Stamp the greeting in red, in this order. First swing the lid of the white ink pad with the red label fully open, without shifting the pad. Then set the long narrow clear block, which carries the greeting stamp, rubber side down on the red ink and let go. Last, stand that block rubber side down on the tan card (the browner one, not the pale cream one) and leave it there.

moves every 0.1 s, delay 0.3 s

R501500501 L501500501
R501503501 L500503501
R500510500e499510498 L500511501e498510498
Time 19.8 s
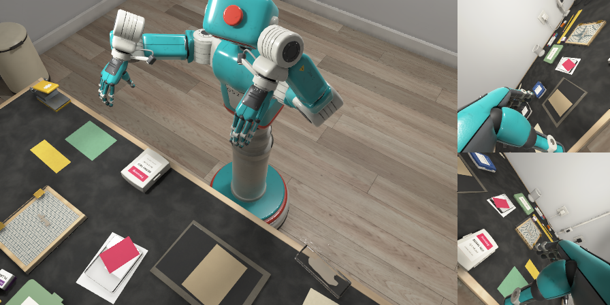C554 R435662411500600500441500419064t510492581i514569582m503570583r492570580l481569568e432664460 L509636362500600500559500580063t510508581i514431582m503430583r492430580l481431568e549643387

R500518500e498519497 L500519500e497519498
R500523501e498524497 L500523500e498524497
R501523501e497522499 L501522501e499523497
R501519502e498519499 L502519503e499520498
R502511503e499513498 L502511503e498513500
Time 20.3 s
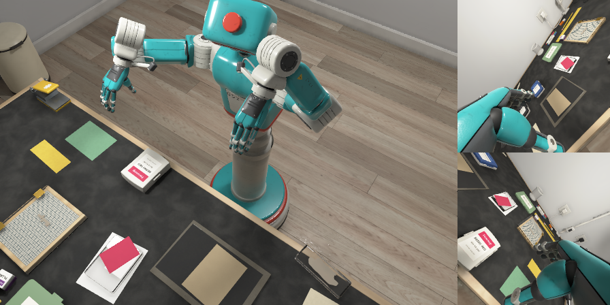C554 R435668411500600500441500419064t510492581i514569582m503570583r492570580l481569568e432668460 L508642362500600500559500581063t510508581i514431582m503430583r492430580l481431568e549647386

R502502502 L501503503
hold
hold
R500501501
hold
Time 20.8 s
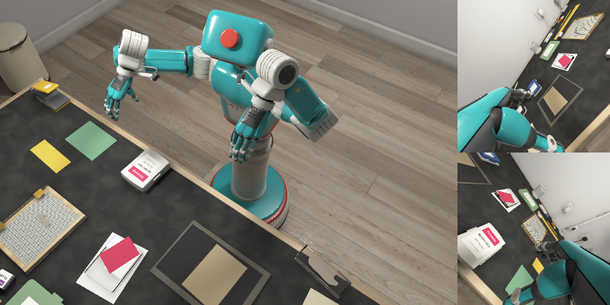C554 R435674411500600500441500419064t510492581i514569582m503570583r492570580l481569568e431676460 L508648363500600500559500580063t510508581i514431582m503430583r492430580l481431568e549655386

Lt508504499i500497499m500503500r500503500l500503502
Lt516510495m500513500r500510501l500508504
Lt516513492m500515500r499516502
Lt516510492m499510502r498514501
Lt515505492m500515497r499515499
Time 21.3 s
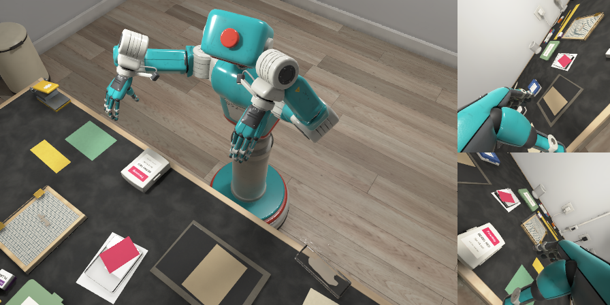C554 R435674411500600500441500419064t510492581i514569582m503570583r492570580l481569568e431676460 L508648362500600500559500580063t514509581i514429582m503432583r492431580l481433568e549655386

Lt513501494m500515496r500515498
Lt513500494m501515496r501515497
Lt510499496m501513494r502514495
Lt509499496m501512493r502513494
Lt511498494m500512492r502512493
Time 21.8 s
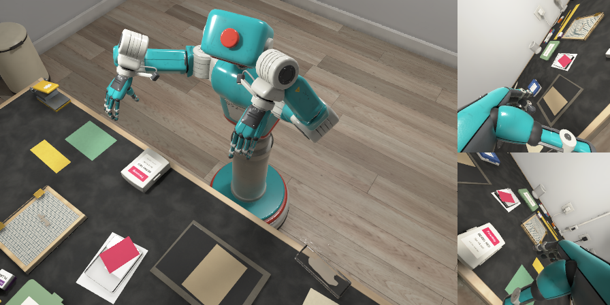C554 R435674411500600500441500419064t510492581i514569582m503570583r492570580l481569568e431676460 L508648362500600500559500580063t538520570i514428581m502456580r491455580l481439572e549655386

Lt513498491m500510491r501511492
Lt513498489m500509490r501510491
Lt512499487m500508490r501509490
Lt511499486m500507489r501508490
Lt510496486m500505490r501507490
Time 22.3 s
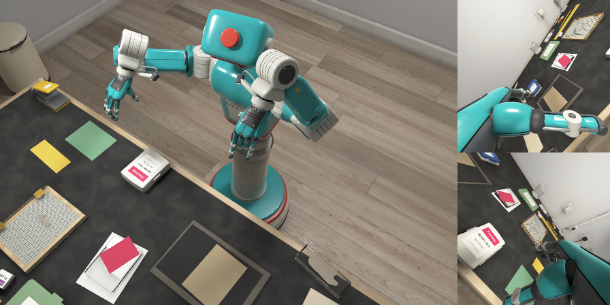C554 R435674411500600500441500419064t510492581i514569582m503570583r492570580l481569568e431676460 L508648362500600500559500580053t556514563i514428581m503473569r493474571l481439572e549655386

Lt509495486m500502492r501504491
L501500502t508495487m500500494r500501493
Lt505496490m500499495r500500495
L501499502t504496490m500498496r500499496
Lt504497486m500498496r500499496
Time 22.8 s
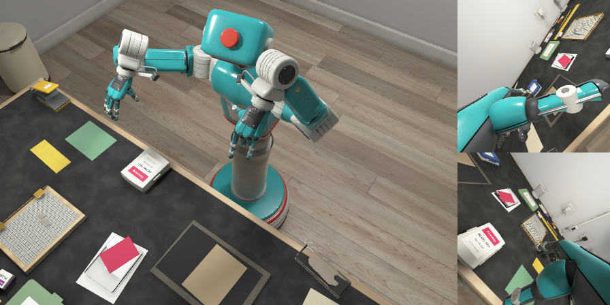C554 R435675411500600500441500419064t510492581i514569582m503570583r492570580l481569568e431676460 L508648362500600500559500580045t572509542i514428581m503481554r495485556l481439572e549655386

Lm500498496r500498496
L501500501t503496490m500498496r500498496
Rt514493497 Lt501498493m500497497r500498496
Rt516488493 Lm500497497r500498496
Rt516487492 Lm500497497r500498496
